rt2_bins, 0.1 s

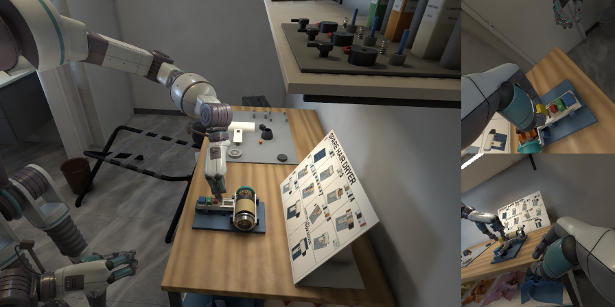R 384 3 67, 8 86 -50, 97 5 25, 6, tips 22 45 153, 30 71 155, 6 71 154. L 525 311 101, 17 7 -98, -35 94 0, 11, tips 21 -35 153, 23 -78 155, 9 -55 83. Base. Camera 817 -338 728, -31 77 -56, 92 38 2

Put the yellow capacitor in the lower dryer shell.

0 128 128 128 128 128 128 241 128 128 128 128 128 128 128 128 128 128 128 126 129 127 130 255 128 128 128 128 128 128 128 128 128 128 128 128
